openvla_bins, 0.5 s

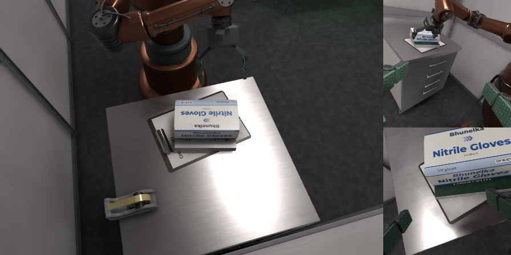R 110 -164 911, 8 88 46, -99 12 -5, 138. L 255 -689 994, -54 84 -6, -82 -51 24, 138. Camera 839, -1 -47 -88

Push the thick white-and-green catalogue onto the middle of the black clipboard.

125 160 158 128 157 182 255 128 128 128 128 128 128 255
